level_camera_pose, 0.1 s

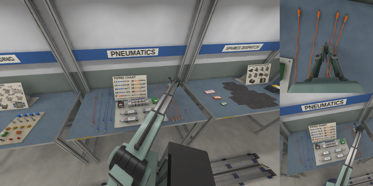R 378 761 994, -17 87 47, 93 -1 36, 10. Base. Camera 852, 0 65 76, 100 0 0
R594690498483587547593499536010 B500500500

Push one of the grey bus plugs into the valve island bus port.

R578686489487596523587500549000
